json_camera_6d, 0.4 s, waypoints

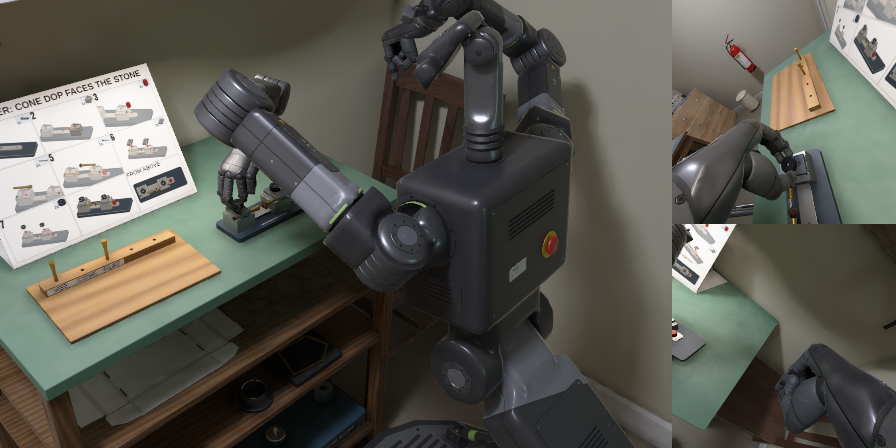R 132 -326 1503, -2 83 56, -72 -39 57, 0, tips 22 44 80, 18 48 125, 6 44 75, -10 40 66, -22 38 59. L -199 -48 1398, -2 84 55, 49 -47 74, 17, tips 15 -29 124, 24 -62 125, 6 -61 125, -10 -40 60, -21 -40 55. Camera 810, 2 -83 -55
{"right": {"position": [0.132, -0.326, 1.503], "rotation": [-0.692, 0.391, -0.606, -0.721, -0.394, 0.569], "gripper": 0.000, "thumb": [0.022, 0.044, 0.080], "index": [0.018, 0.048, 0.125], "middle": [0.006, 0.044, 0.075], "ring": [-0.010, 0.040, 0.066], "little": [-0.022, 0.038, 0.059]}, "left": {"position": [-0.199, -0.048, 1.398], "rotation": [-0.874, -0.280, 0.398, 0.486, -0.472, 0.735], "gripper": 0.017, "thumb": [0.015, -0.029, 0.124], "index": [0.024, -0.062, 0.125], "middle": [0.006, -0.061, 0.125], "ring": [-0.010, -0.040, 0.060], "little": [-0.021, -0.040, 0.055]}}

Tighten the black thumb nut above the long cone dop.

{"right": {"position": [0.133, -0.326, 1.502], "rotation": [-0.693, 0.391, -0.606, -0.721, -0.395, 0.569], "gripper": 0.000, "thumb": [0.021, 0.044, 0.081], "index": [0.017, 0.048, 0.124], "middle": [0.006, 0.043, 0.075], "ring": [-0.010, 0.040, 0.067], "little": [-0.022, 0.038, 0.059]}, "left": {"position": [-0.201, -0.047, 1.397], "rotation": [-0.230, -0.535, 0.813, 0.973, -0.111, 0.203], "gripper": 0.003, "thumb": [0.016, -0.043, 0.120], "index": [0.023, -0.055, 0.123], "middle": [0.006, -0.056, 0.123], "ring": [-0.010, -0.041, 0.057], "little": [-0.021, -0.041, 0.053]}}
